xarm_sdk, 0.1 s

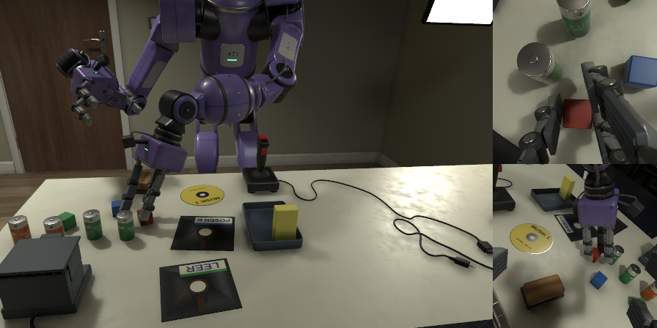R 439 -348 205, 67 60 -43, 71 -69 14, 128. L 670 -273 42, 25 -37 -89, -83 -56 0, 28. Camera 1379 -150 450, -91 15 -39, 15 99 3
right.set_servo_cartesian([439.0, -348.4, 205.2, 161.8, -62.8, 61.8])
right.set_gripper_position(849)
left.set_servo_cartesian([669.7, -273.3, 41.6, -179.9, -26.7, -56.3])
left.set_gripper_position(184)

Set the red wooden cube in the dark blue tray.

right.set_servo_cartesian([439.0, -348.5, 205.2, 161.8, -62.8, 61.9])
right.set_gripper_position(850)
left.set_servo_cartesian([669.7, -273.3, 47.6, -179.7, -26.7, -56.3])
left.set_gripper_position(131)
